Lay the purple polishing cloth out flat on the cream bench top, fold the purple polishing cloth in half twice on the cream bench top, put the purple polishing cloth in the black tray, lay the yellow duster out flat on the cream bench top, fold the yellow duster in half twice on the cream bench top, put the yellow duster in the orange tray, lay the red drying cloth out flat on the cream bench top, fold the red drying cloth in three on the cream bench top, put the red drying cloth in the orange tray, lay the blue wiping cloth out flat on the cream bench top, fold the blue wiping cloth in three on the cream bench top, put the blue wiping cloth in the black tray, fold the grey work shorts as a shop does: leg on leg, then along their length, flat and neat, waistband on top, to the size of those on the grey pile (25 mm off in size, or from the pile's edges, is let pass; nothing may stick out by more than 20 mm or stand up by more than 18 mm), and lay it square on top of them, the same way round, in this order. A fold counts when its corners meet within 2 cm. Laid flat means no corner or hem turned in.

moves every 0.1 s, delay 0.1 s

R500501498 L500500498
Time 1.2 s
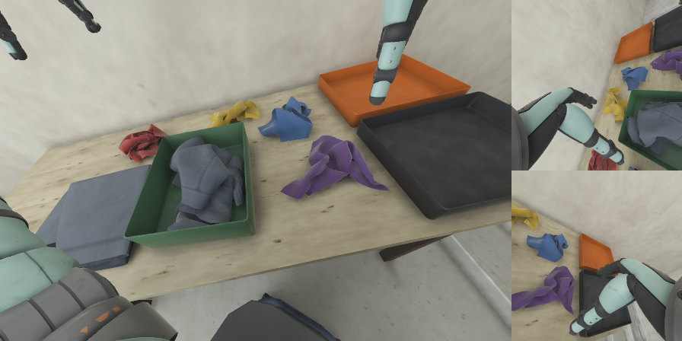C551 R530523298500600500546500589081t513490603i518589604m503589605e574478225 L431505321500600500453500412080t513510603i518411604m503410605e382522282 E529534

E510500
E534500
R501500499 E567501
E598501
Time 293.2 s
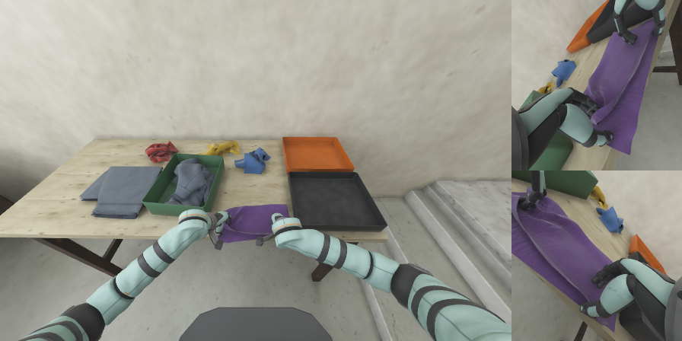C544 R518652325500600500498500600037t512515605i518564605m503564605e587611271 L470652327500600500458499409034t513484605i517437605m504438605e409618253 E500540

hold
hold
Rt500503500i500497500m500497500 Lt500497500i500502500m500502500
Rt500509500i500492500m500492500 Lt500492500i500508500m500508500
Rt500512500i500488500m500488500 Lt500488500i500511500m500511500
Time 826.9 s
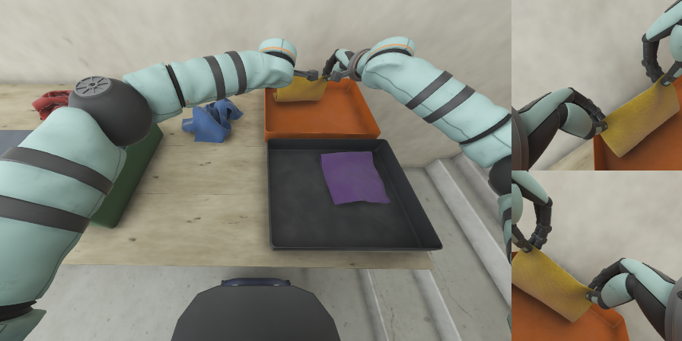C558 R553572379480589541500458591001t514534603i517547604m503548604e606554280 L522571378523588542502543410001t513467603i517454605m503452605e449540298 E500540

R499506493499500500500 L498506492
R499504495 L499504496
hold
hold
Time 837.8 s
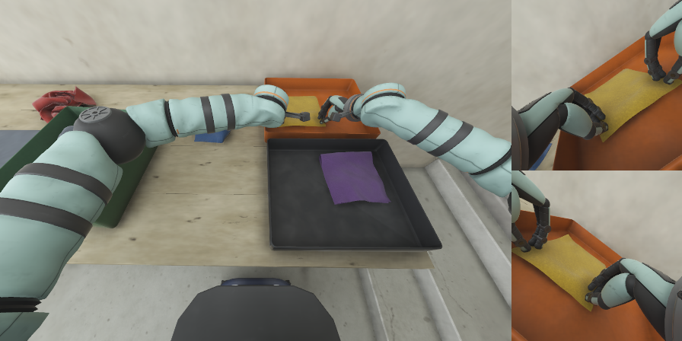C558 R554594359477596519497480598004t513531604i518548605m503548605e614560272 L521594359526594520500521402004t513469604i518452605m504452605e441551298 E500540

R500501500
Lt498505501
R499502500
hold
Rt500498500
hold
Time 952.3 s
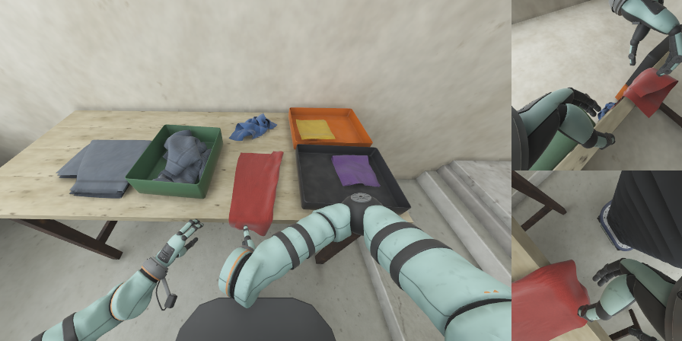C550 R493627293486540591504592460048t513509604i518570606m503570606e560589293 L455630297539562568468579447043t513489605i518432605m504433605e380594209 E500540

hold
R499503502t500495500i500505500m500505500
R497505505t500489500i500511500m500511500
R495507507
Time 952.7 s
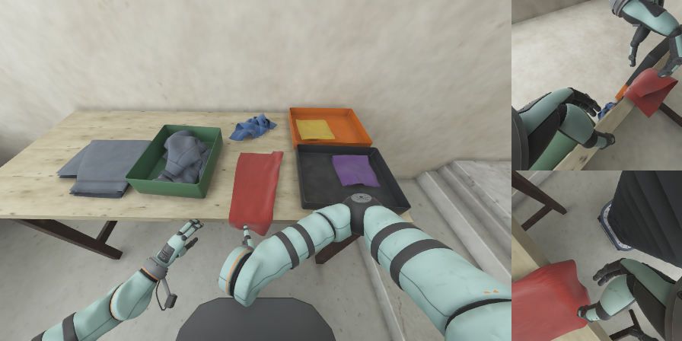C550 R493627294486540591504592460054t512506605i518573606m503573606e560589293 L455630297539562568468579447043t513489605i518432605m504433605e380594209 E500540

R493508509
R493508510500500500500
R493508510
R494507509500500500500
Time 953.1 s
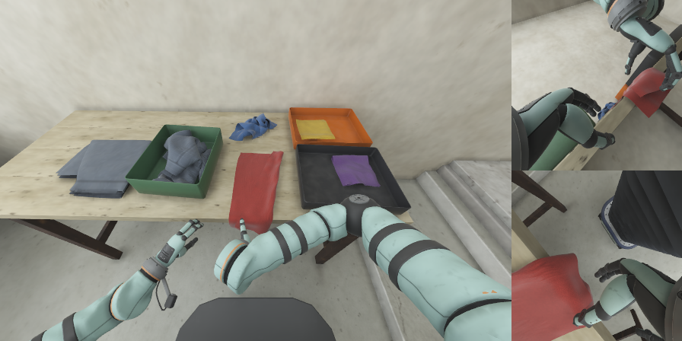C550 R489631299487540591504592460070t512498605i518581606m503581606e559590292 L455630297539562568468579447043t513489605i518432605m504433605e380594209 E500540

R496506510
R497504512
R499502513
R499502512
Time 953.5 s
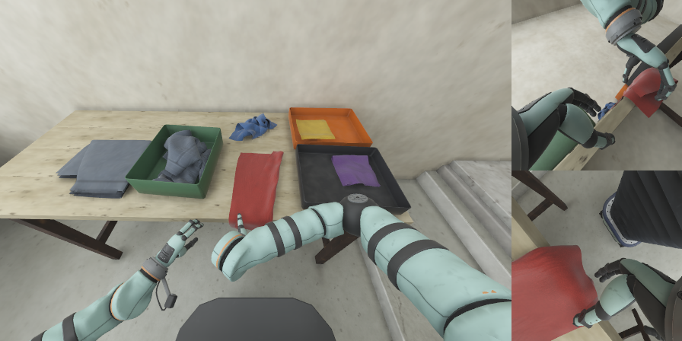C550 R487633304487540591504592460070t512498604i518581606m503581606e558590293 L455630297539562568468579447043t513489605i518432605m504433605e380594209 E500540

R498502511
R499498507
R500493502
R501491499e500498501
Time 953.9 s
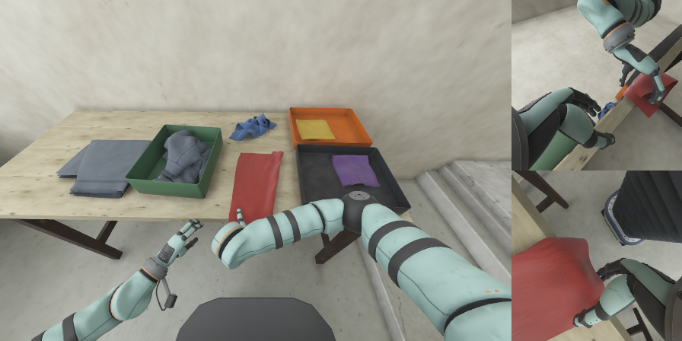C550 R487632308487540591504592460070t512498604i518581606m503581606e558588294 L455630297539562568468579447043t513489605i518432605m504433605e380594209 E500540

R501490498
R501490498
R500490498
R500489498
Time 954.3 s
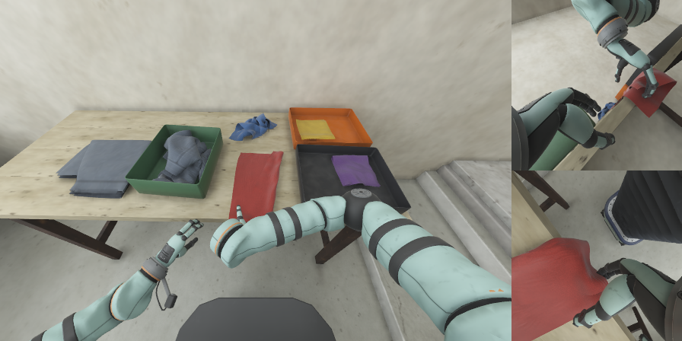C550 R487627308487540591504592460070t512498604i518581606m503581606e558587294 L455630297539562568468579447043t513489605i518432605m504433605e380594209 E500540

R500489497
R500490497
R501491498
R501492498
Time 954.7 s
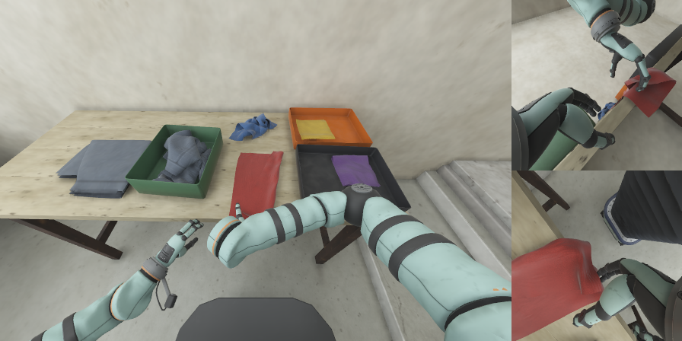C550 R487622307486540591504592460070t512498604i518581606m503581606e558584296 L455630297539562568468579447043t513489605i518432605m504433605e380594209 E500540

R500495498
R500498499
hold
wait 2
R501501500498500500500
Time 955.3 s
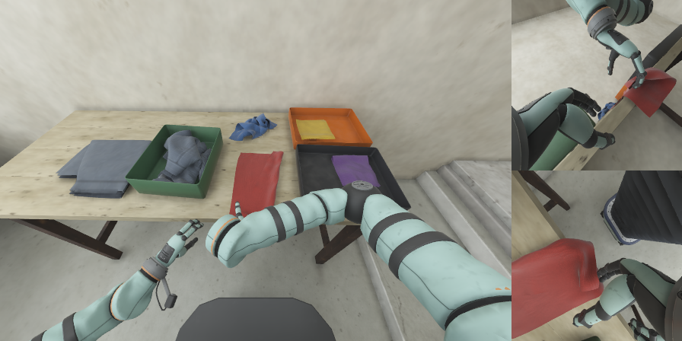C550 R487620307487540591504592460070t512498604i518581606m503581606e557582297 L455630297539562568468579447043t513489605i518432605m504433605e380594209 E500540

R500501500495500499500
R500501502492501499500
R500501504490501499500
R500502504490500499500e501500500
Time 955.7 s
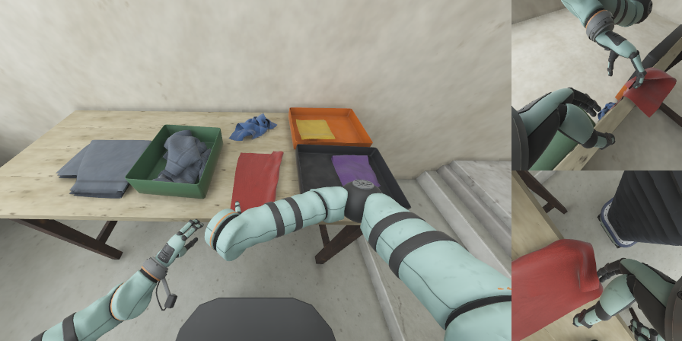C550 R487620307488547588505588454070t512498604i518581606m503581606e557582297 L455630297539562568468579447043t513489605i518432605m504433605e380594209 E500540

R500502504490500499500
R500502503489500499500
R500501503489500498500
R500501503490500498500
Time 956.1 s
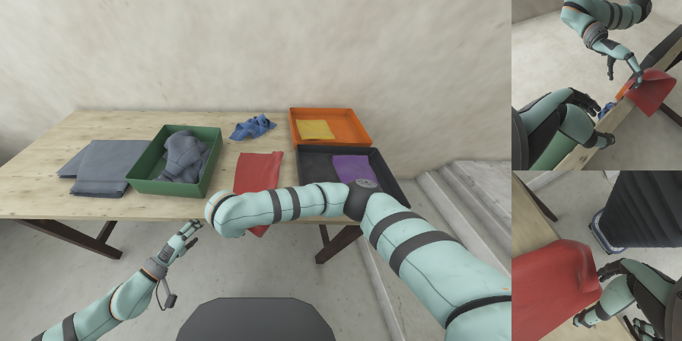C550 R486622309489561579507579440070t512498604i518581606m503581606e558581297 L455630297539562568468579447043t513489605i518432605m504433605e380594209 E500540

R500502503490500499500
R500502503492500499500
R500502502494500499500
R500501500497500500500
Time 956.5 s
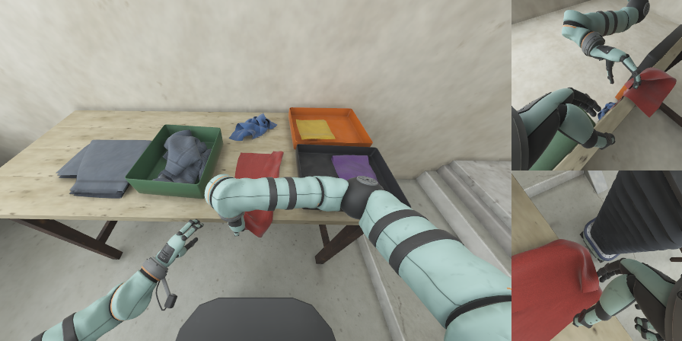C550 R486622310491572569509569428070t512498604i518581606m503581606e557580298 L455630297539562568468579447043t513489605i518432605m504433605e380594209 E500540

hold
hold
R501503497t500503500i500498500m500498500
R501505496t500508500i500493500m500492500
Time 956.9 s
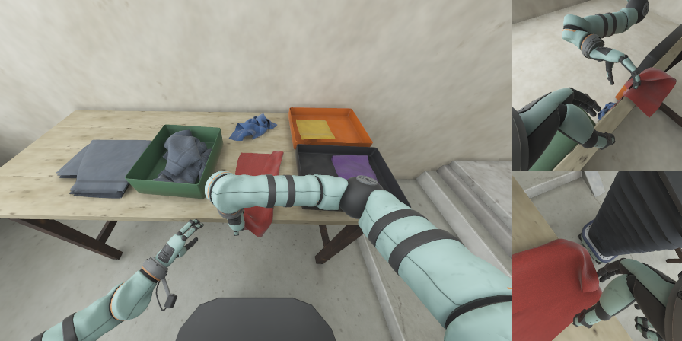C550 R486623310491574567509567427070t512498604i518581606m503581606e557580298 L455630297539562568468579447043t513489605i518432605m504433605e380594209 E500540

R502505495t500506500i500496500m500496500
R502505495500499500500t500505500
Rt500501500i500499500m500498500
R501502499t500504500i500496500m500495500
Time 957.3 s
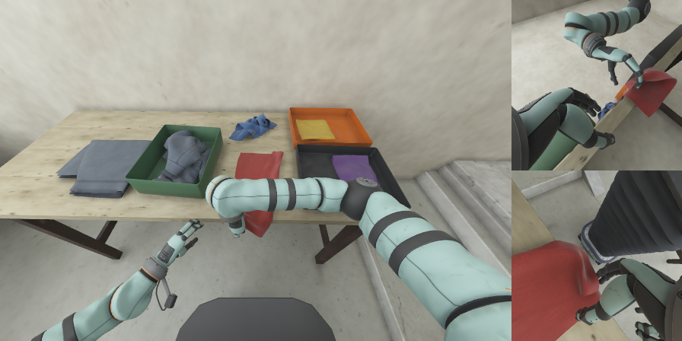C550 R486625308490574567509567427058t513505605i518576606m503576606e557581297 L455630297539562568468579447043t513489605i518432605m504433605e380594209 E500540

hold
Ri500497500m500496500
Ri499500500m500499500
R501501498t500501500i500499500m500498500
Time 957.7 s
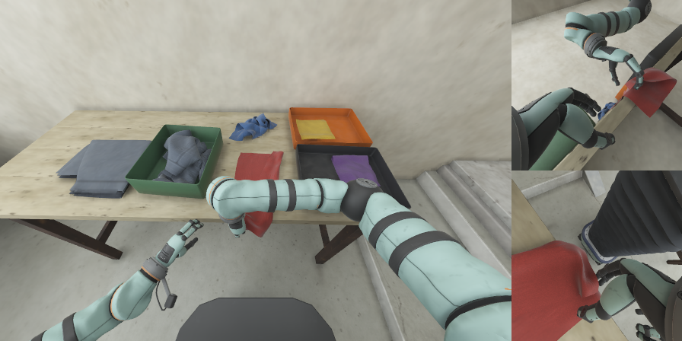C550 R486625308490574567509567427051t513508605i518572606m503571606e557581297 L455630297539562568468579447043t513489605i518432605m504433605e380594209 E500540

R501502497t500507500i500493500m500492500
R501502496t500511500i500489500m500488500
R502502495500501501500t500510500i500489500m500494500
R502502496t500504500i500494500m500495500
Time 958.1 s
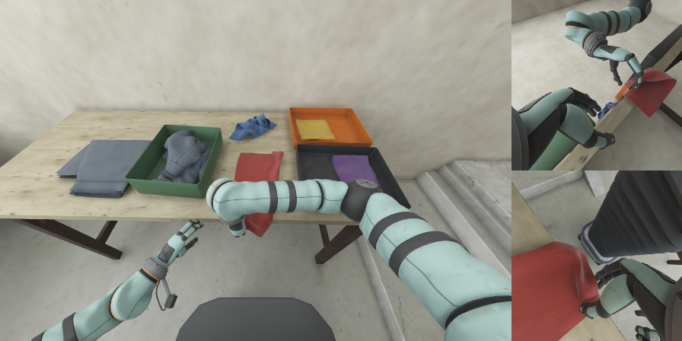C550 R487625307490574567509567427035t513516605i518564606m503562606e557581297 L455630297539562568468579447043t513489605i518432605m504433605e380594209 E500540

R501502498500500500500i500498500m500499500
Rt500503499i500496499m500496499
Rt500501500i500499500m500499500
Rt500501500
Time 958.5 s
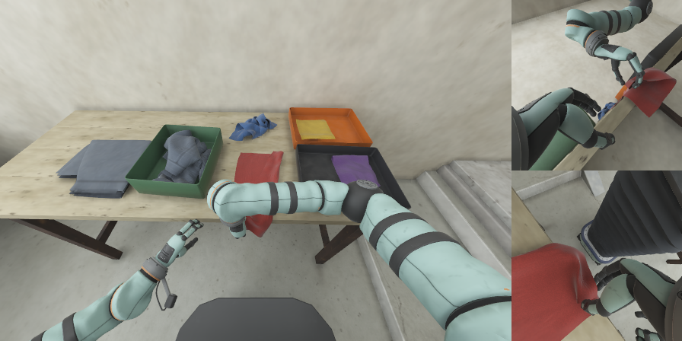C550 R487626307490574567509567427026t513519604i518558605m503559605e558582297 L455630297539562568468579447043t513489605i518432605m504433605e380594209 E500540

Rt500501500i500498500m500497500
R500501497t500507500i500494500m500494500
R500502495t500510500i500494500
R500502495t500504500i500494500m500494500
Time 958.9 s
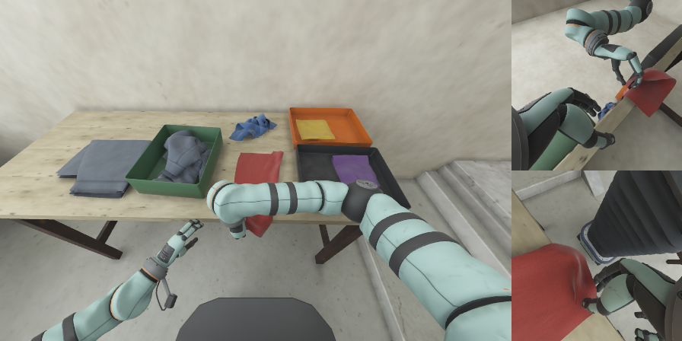C550 R487626306490574567509567427019t513523604i518555606m503555606e558582297 L455630297539562568468579447043t513489605i518432605m504433605e380594209 E500540

R500502496t500504500i500495500
R500502498t500502499i500497499m500498499
Rt500507498i500495498m500498499
Rt501510497i500493498m500496499
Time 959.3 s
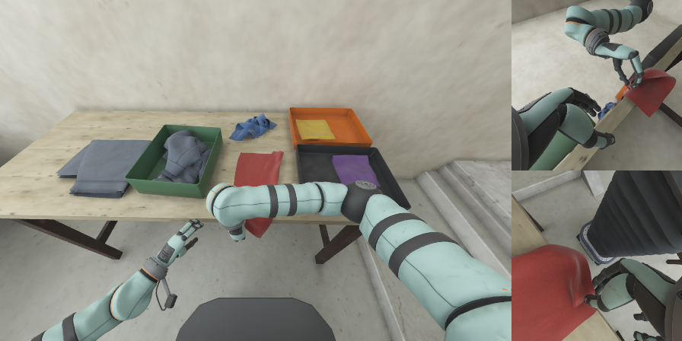C550 R487626305490574567509567427009t513528604i518549605m503550605e557582297 L455630297539562568468579447043t513489605i518432605m504433605e380594209 E500540

Rt501509497
Rm500498499
Rm500498499
Rt500506498i499496498
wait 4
R502497499501502503500e504503498
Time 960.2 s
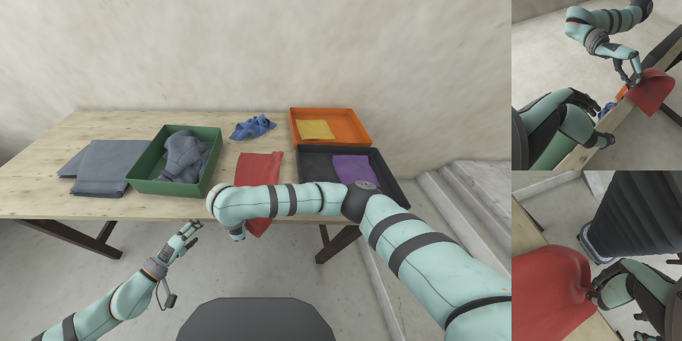C550 R487626305490574567509567426000t513534603i517546604m503547604e557582297 L455630297539562568468579447043t513489605i518432605m504433605e380594209 E500540

R503493499501505506500
R504489500501508509500 L501501499
R505487501502511512500
R506487501502512514500
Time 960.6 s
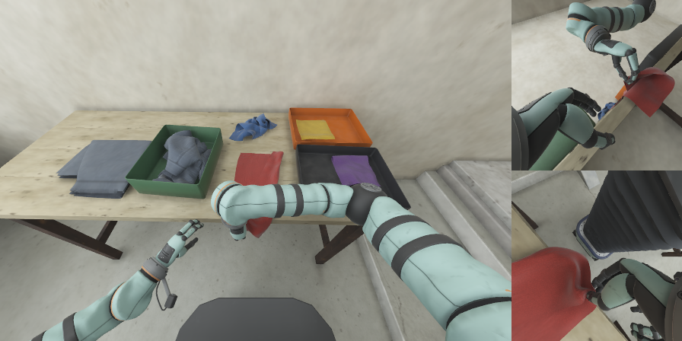C550 R487623305489572568498568427000t513534603i517546604m503547604e561584296 L455630297539562568468579447043t513489605i518432605m504433605e380594209 E500540

R506487501501511514500
R507491501500511513500
R508494502499511513500
R509494502499511514500e520516486
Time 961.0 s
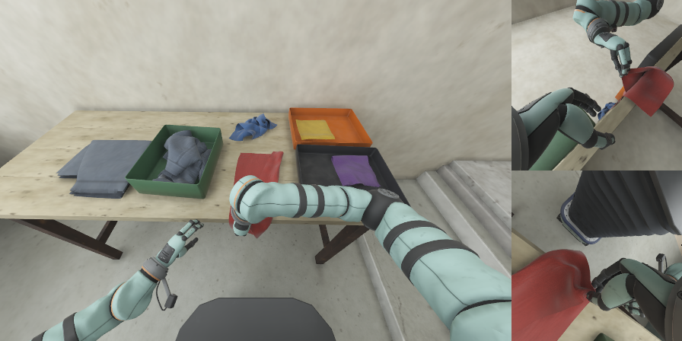C550 R490618306487569571471566431000t513534603i517546604m503547604e570587294 L455630297539562568468579447043t513489605i518432605m504433605e380594209 E500540

R509494501499511514500
R509495501499511514500
R508495501499511514500
R508495502499511514500
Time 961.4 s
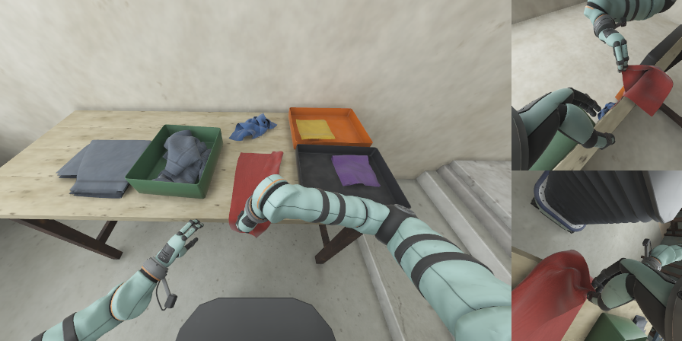C550 R493614307484567572446555437000t512534602i517546604m503547604e579593287 L455630297539562568468579447043t513489605i518432605m504433605e380594209 E500540

R509494502499511514500
R509495502499511514500
R508495502499511514500
R508496501498511514500
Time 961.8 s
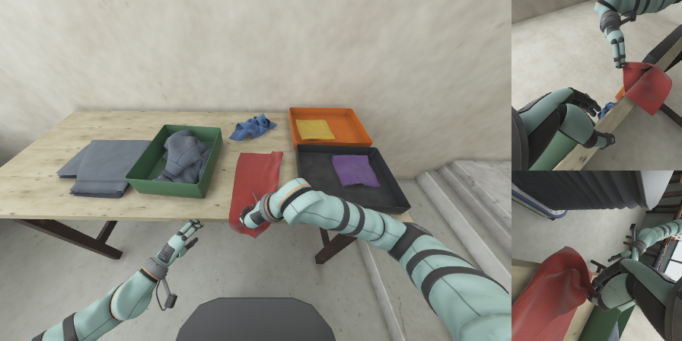C550 R497612309482565574425540447000t512534602i517546604m503547604e586599279 L455630297539562568468579447043t513489605i518432605m504433605e380594209 E500540

R508496501498511514500e508516475
R509498501497511513500
R509499500496511513500
R510500501496511514500
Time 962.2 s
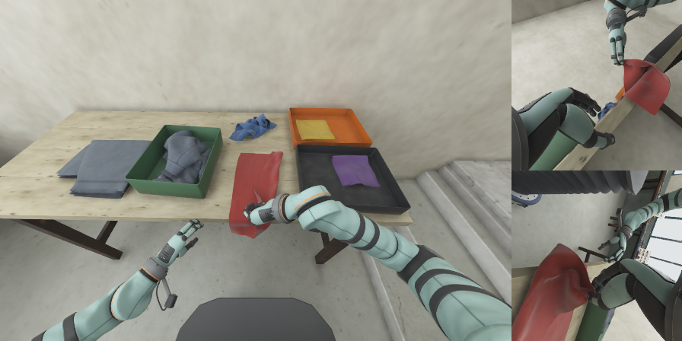C550 R501610310481565574411520460000t512534602i517546604m503547604e591606268 L455630297539562568468579447043t513489605i518432605m504433605e380595209 E500540

R510501502496511514500
R510501501496511513500
R510501501496510513500
R509501501496510514500
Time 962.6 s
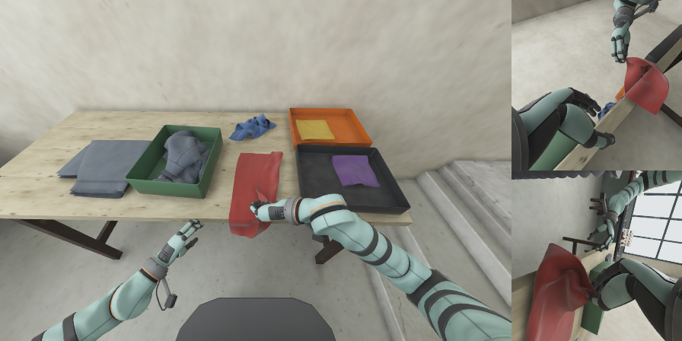C550 R505609311480566572403498475000t512534602i517546604m503547604e594611257 L455630297539562568468579447043t513489605i518432605m504433605e380594209 E500540

R509501501496511514500
R510501501496511513500e495513471
R510501501496511513500
R510501501496511514500
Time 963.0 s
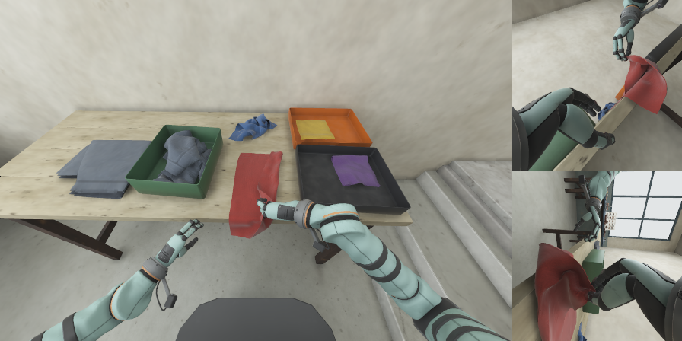C550 R509609311478567571403477491000t512534602i517546604m503547604e594616245 L455629297539562568468579447043t513489605i518432605m504433605e380594209 E500540

R510501501495511513500
R509502501494511513500
R508504500494511512500
R507506499493511511500
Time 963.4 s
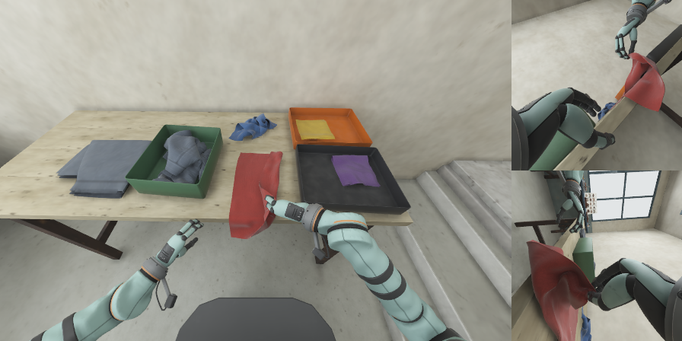C550 R513608312475568569410457510000t512534602i517546604m503547604e590620234 L455629297539562568468579447043t513489605i518432605m504433605e380594209 E500540

R507507500493512511500
R507506500493512511500
R507506500492512511500e475507476
R507506500492511511500
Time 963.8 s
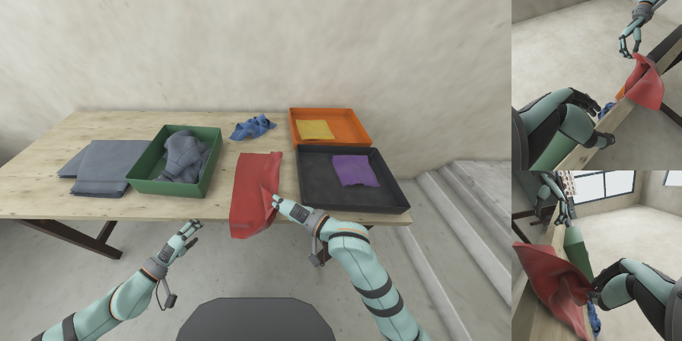C550 R517610312475571566422445530000t512534602i517546604m503547604e583623223 L455629297539562568468579447043t513489605i518432605m504433605e380594209 E500540

R507506500493511511500
R507507499493512511500e481502481
R507507499492512511500e486501484
R508506500492512511500e489500487
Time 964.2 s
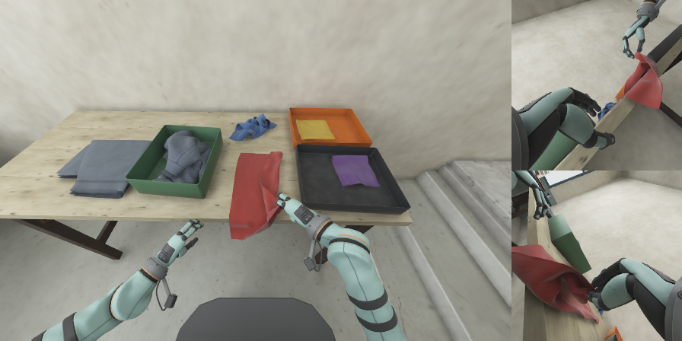C550 R520613312473574561440438550000t512534602i517546604m503547604e574625215 L455630297539562568468579447043t513489605i518432605m504433605e380594209 E500540

R508505500493511511500e489500489 L500502500
R506505500494509509500e491500491
R504504499496507506500
R502503499
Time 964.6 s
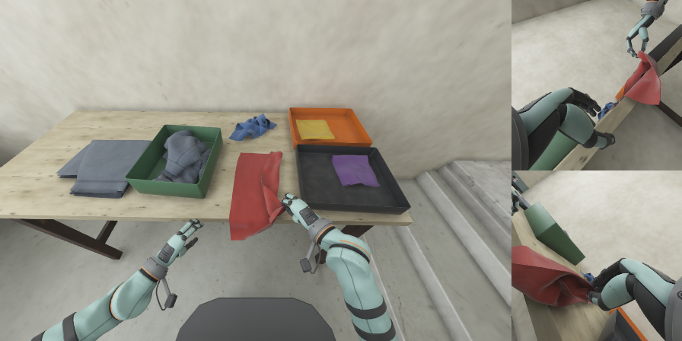C550 R523614312471577557460436565000t512534602i517546604m503547604e569625210 L455629297539562568468579447043t513489605i518432605m504433605e380594209 E500540

R501502499
R501502500500500500500
hold
hold
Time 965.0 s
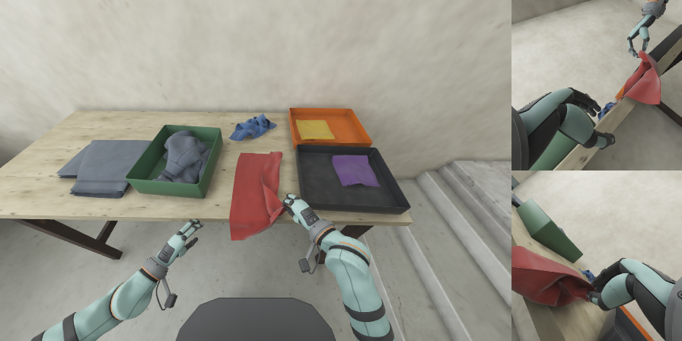C550 R523615312471577557463436567000t512534602i517546604m503547604e568625209 L455630297539562568468579447043t513489605i518432605m504433605e380594209 E500540

hold
hold
hold
R499502499
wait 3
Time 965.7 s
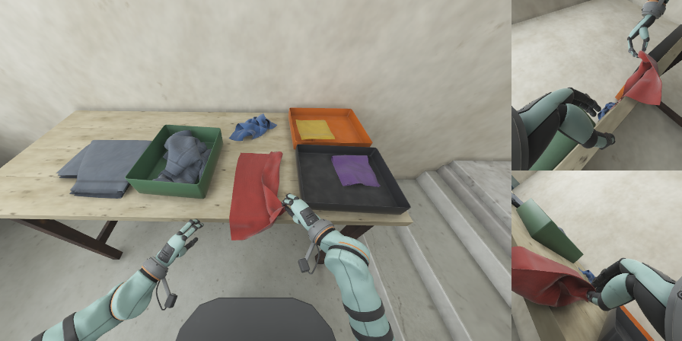C550 R523615312471577557463436567000t512534602i517546604m503547604e567625209 L455630297539562568468579447043t513489605i518432605m504433605e380594209 E500540

R501502500
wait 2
L504505499501500499500
L508508498502500498500
L513510497504499498500
L516512497505499497500
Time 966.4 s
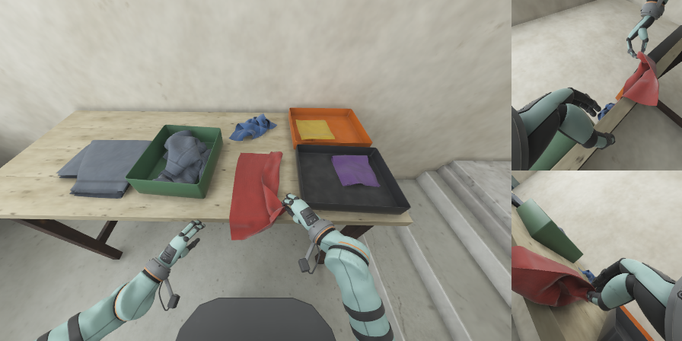C550 R523615312471577557463436567000t512534602i517546604m503547604e567625209 L456631297540560569469580448043t513489605i518432605m504433605e381596210 E500540

L517513497505500497500
L517514496505500497500
L517515496505500497500
L517514497505500497500
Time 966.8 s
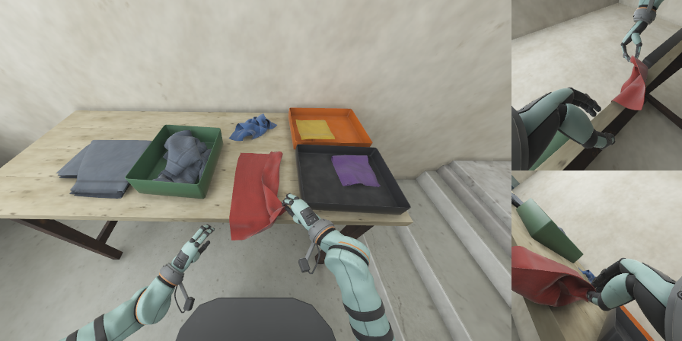C550 R523615312471577557463436567000t512534602i517546604m503547604e567625209 L464636296542552574474585455043t513489605i518432605m504433605e387603212 E500540

L518511498505500497500
L517509500504500497500
L516508502504500497500
L515507503504500498500
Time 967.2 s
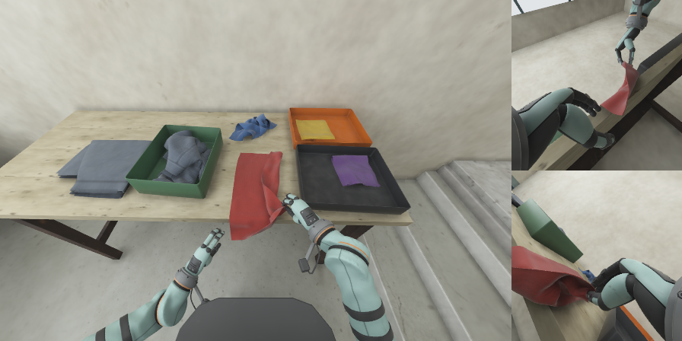C550 R523615312471577557463436567000t512534602i517546604m503547604e567625209 L471640295544544578478590461043t513489605i518432605m504433605e393610215 E500540

L515506504504500498500
L515506504505501497500
L514505504504500498500
L513504505503500499500
